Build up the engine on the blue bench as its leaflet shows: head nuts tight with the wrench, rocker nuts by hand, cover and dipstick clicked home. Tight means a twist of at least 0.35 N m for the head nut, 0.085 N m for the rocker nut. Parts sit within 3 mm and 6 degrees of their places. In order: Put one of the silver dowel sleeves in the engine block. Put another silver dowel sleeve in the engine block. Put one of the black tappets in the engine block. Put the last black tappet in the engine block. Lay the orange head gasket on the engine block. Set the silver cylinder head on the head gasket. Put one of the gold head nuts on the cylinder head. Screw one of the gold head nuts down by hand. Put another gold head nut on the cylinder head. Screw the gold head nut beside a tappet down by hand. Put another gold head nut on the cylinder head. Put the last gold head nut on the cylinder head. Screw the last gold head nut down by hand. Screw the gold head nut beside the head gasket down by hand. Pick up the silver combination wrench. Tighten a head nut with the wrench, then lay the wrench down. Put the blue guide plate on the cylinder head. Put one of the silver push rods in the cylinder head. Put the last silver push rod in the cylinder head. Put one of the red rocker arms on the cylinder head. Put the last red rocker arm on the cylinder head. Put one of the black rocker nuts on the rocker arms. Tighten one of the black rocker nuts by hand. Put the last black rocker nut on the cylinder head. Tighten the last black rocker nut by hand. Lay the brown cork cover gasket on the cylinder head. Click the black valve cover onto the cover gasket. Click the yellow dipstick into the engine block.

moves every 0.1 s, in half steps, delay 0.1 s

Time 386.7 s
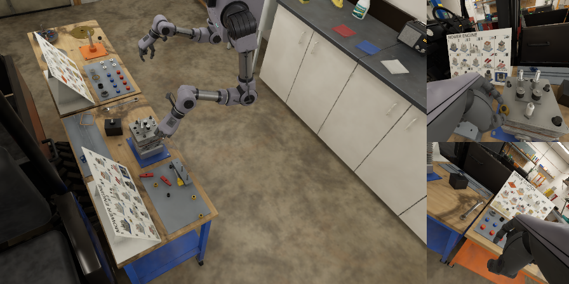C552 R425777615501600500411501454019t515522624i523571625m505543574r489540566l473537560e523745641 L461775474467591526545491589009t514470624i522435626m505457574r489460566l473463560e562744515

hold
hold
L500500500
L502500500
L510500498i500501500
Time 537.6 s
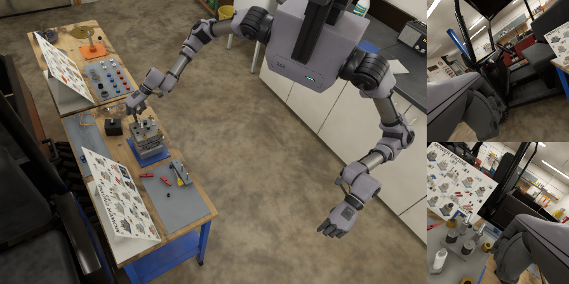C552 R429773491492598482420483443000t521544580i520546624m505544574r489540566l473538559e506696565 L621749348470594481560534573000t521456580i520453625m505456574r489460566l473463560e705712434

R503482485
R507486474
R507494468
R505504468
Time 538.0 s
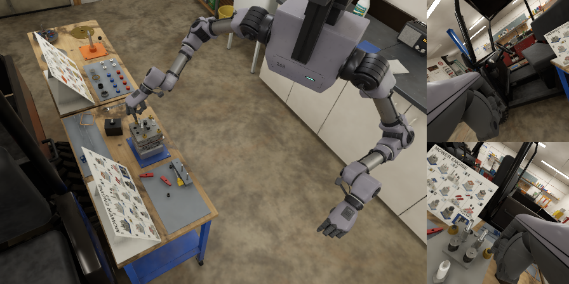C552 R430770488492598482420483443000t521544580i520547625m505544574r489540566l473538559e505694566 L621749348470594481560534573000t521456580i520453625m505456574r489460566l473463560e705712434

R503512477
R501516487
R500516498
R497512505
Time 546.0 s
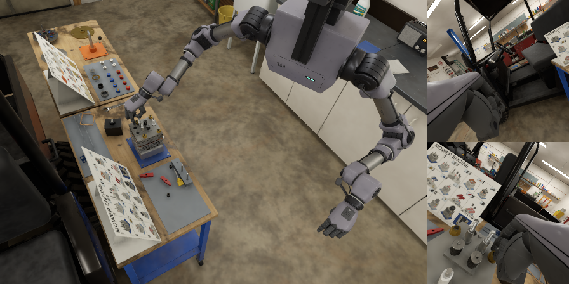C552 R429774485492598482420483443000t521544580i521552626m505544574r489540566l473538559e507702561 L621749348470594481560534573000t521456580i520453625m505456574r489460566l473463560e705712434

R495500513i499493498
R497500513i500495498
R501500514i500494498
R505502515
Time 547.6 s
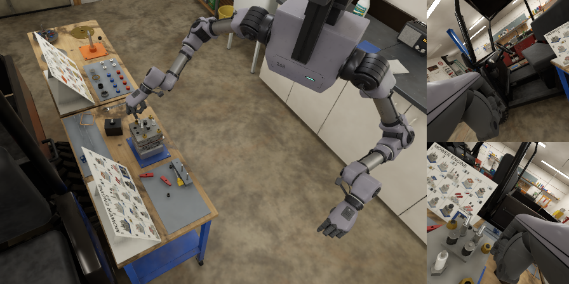C552 R430772490492598482420483443000t521543580i520544624m505544574r489540566l473538559e505695566 L621749348470594481560534573000t521456580i520453625m505456574r489460566l473463560e705712434

R508492470
R506504472
R503514477i500502501
R501520485
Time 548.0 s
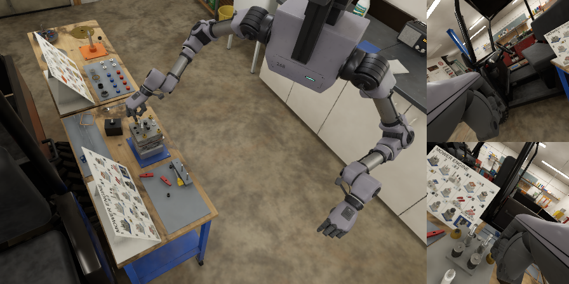C552 R431771485492598482420483443000t521544580i520546624m505544574r489540566l473538559e506697564 L621749348470594481560534573000t521456580i520453625m505456574r489460566l473463560e705712434

R499518496i500501500
R497512507
R494504509i500499500
R492502510i500499500
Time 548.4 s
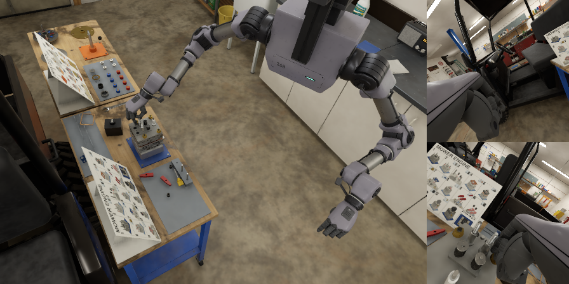C552 R431774484492598481420483443000t521544580i520548625m505544574r489540566l473538559e508702561 L621749348470594481560534573000t521456580i520453625m505456574r489460566l473463560e705712434

R490502508i500496499
R488500511i500498499
R491500514i500496499
R494500518
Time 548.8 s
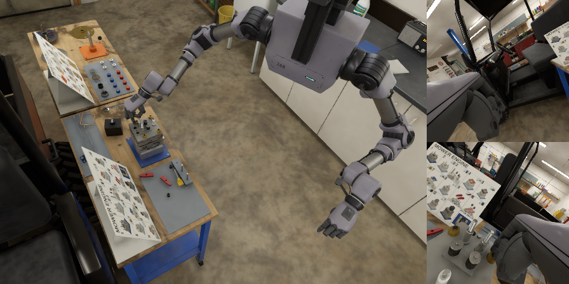C552 R429774485492598481420483443000t521544580i521550625m505544574r489540566l473538559e507702561 L621749347470594481560534573000t521456580i520453625m505456574r489460566l473463560e705712434

R497502517i500497499
R501502514i500496499
R505500513i500496499
R509500512i500495498
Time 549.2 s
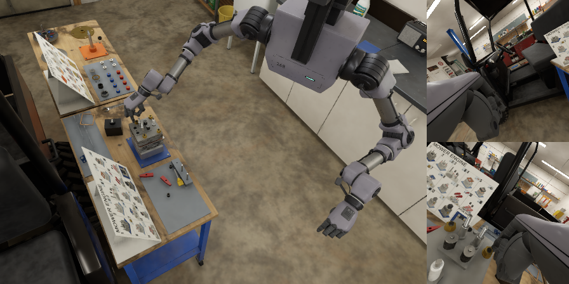C552 R428774489492598482420483443000t521544580i521551626m505544574r489540566l473538559e506700563 L621749348470594481560534573000t521456580i520453625m505456574r489460566l473463560e705712434

R511500512i499493497
R510496510i499493498
R508492507i499491497
R505484497i500497499
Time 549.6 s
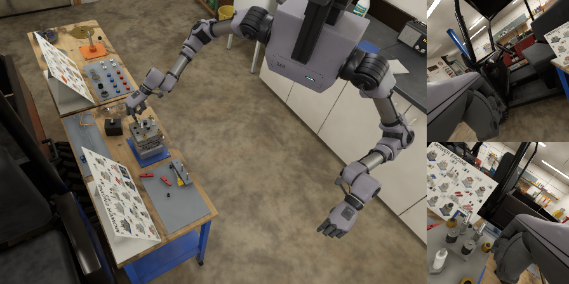C552 R429773491492598482420483443000t521544580i520546624m505544574r489540566l473538559e506697565 L621749348470594481560534573000t521456580i520453625m505456574r489460566l473463560e705712434

R503480485
R505484474i500502501
R505492468i500501501
R506504470
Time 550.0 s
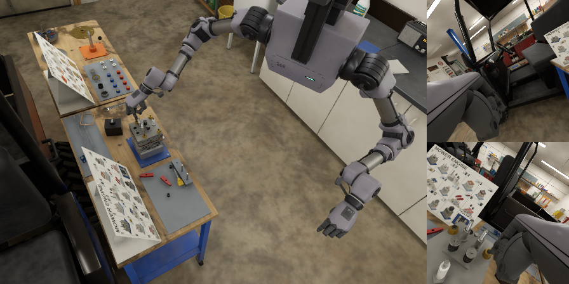C552 R430770488492598482420483443000t521544580i520545624m505544574r489540566l473538559e505694566 L621749348470594481560534573000t521456580i520453625m505456574r489460566l473463560e705712434

R503512477i500502501
R501518487i500502501
R499518496
R497514505
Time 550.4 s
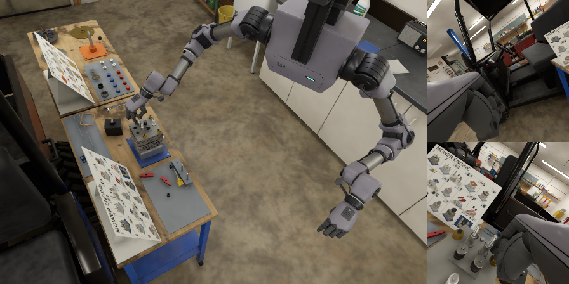C552 R431773484492598482420483443000t521544580i520547625m505544574r489540566l473538559e507701562 L621749348470594481560534573000t521456580i520453625m505456574r489460566l473463560e705712434

R495506507
R492502510
R490500510
R488500513
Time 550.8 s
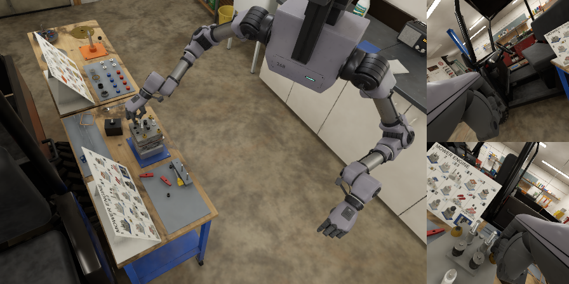C552 R430774485492598481420483443000t521544580i521549625m505544574r489540566l473538559e508702561 L621749348470594481560534573000t521456580i520453625m505456574r489460566l473463560e705712434

R489500515i500497499
R493500516
R497502517i500496499
R502502518i500495498
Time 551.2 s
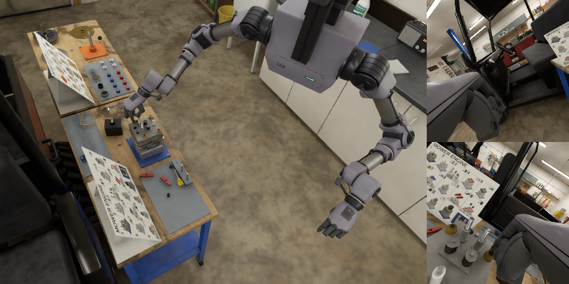C552 R428774487492598481420483443000t521544580i521550626m505544574r489540566l473538559e506701562 L621749348470594481560534573000t521456580i520453625m505456574r489460566l473463560e705712434

R504502518
R507502515
R511500512i500496499
R510496510i500496499
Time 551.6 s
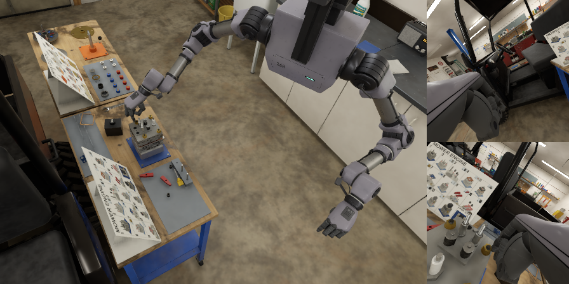C552 R428774490492598482420483443000t521544580i521550625m505544574r489540566l473538559e506699564 L620749348470594481560534573000t521456580i520453625m505456574r489460566l473463560e705712434

R508490509i500495498
R505484497i499492497
R505480485
R504484472i500501500
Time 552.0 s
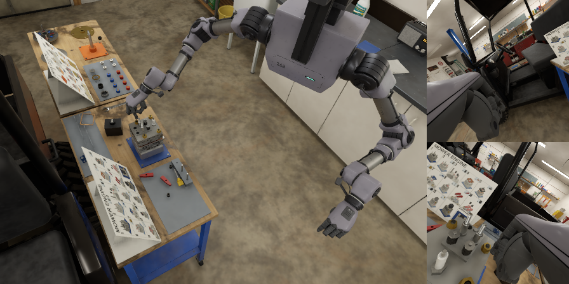C552 R430772491492598482420483443000t521544580i520544623m505544574r489540566l473538559e505695566 L621749348470594481560534573000t521456580i520453625m505456574r489460566l473463560e705712434

R505490468
R506502470
R503514477
R501520487
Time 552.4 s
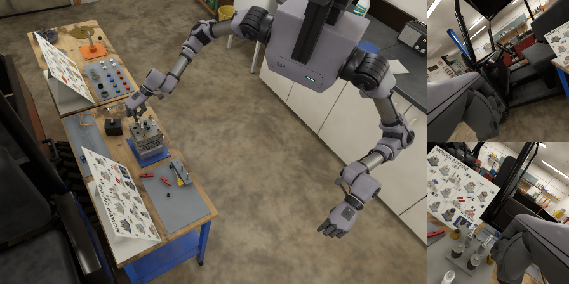C552 R431771485492598482420483443000t521543580i520544623m505544574r489540566l473538559e505697564 L621749348470594481560534573000t521456580i520453625m505456574r489460566l473463560e705712434

R501520496
R497514507
R494506509i500502501
R490502512
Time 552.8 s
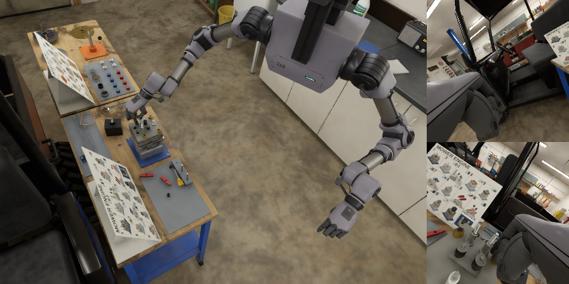C552 R431774484492598481420483443000t521543580i520545624m505544574r489540566l473538559e508703561 L621749347470594481560534573000t521456580i520453625m505456574r489460566l473463560e705712434

R489502515i500502501
R489500515i500501500
R489500517
R493500516i500498499
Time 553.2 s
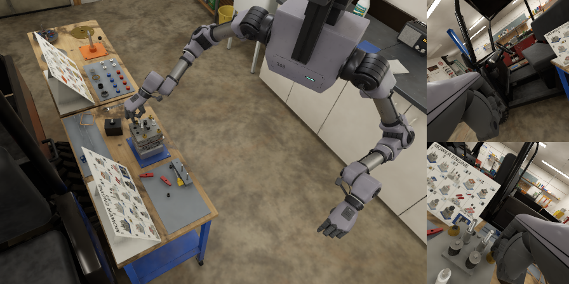C552 R429774486492598481420482443000t521544580i521550625m505544574r489540566l473538559e507702561 L621749347470594481560534573000t521456580i520453625m505456574r489460566l473463560e705712434

R496502517i500499500
R500502518
R504502518i500498499
R509502514i500495498
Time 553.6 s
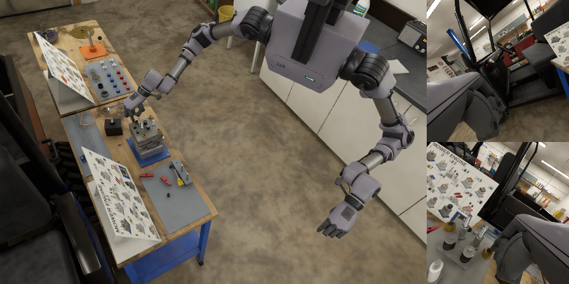C552 R428774489492598482420483443000t521544580i521551626m505544574r489540566l473538559e506700562 L620749348470594481560534573000t521456580i520453625m505456574r489460566l473463560e705712434

R511502512
R510500508
R506500509
R502500508i500499500
